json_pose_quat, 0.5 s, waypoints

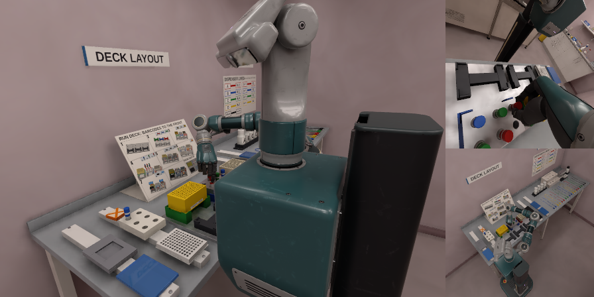R 434 -324 99, 2 -1 -100, -70 71 -2, 5, tips 16 31 124, 16 58 126, 7 45 63, -10 43 56, -22 42 51. Base. Camera -66 356 489, 52 -80 -30, -84 -54 -4
{"arm": {"position": [0.434, -0.324, 0.099], "rotation": [0.007, -0.381, 0.924, -0.009], "gripper": 0.005, "thumb": [0.016, 0.031, 0.124], "index": [0.016, 0.058, 0.126], "middle": [0.007, 0.045, 0.063], "ring": [-0.010, 0.043, 0.056], "little": [-0.022, 0.042, 0.051]}, "base": [0.000, 0.000, 0.000]}

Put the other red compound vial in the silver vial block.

{"arm": {"position": [0.434, -0.324, 0.106], "gripper": 0.009, "thumb": [0.015, 0.028, 0.124], "index": [0.016, 0.061, 0.126], "ring": [-0.010, 0.042, 0.056]}}
